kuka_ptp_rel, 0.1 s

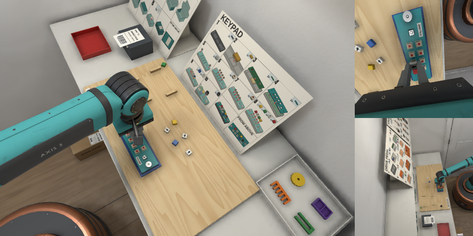R joints -13 -1 104 0 76 -75, 633 130 76, 0 0 -100, -100 3 -1, 17. Camera 549 -165 721, 31 37 -87, 84 -54 7

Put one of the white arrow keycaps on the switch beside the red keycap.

PTP_REL {A1 -0.05, A2 0.05, A3 0.18, A4 0.00, A5 -0.23, A6 0.05}
GRIP(0.0)
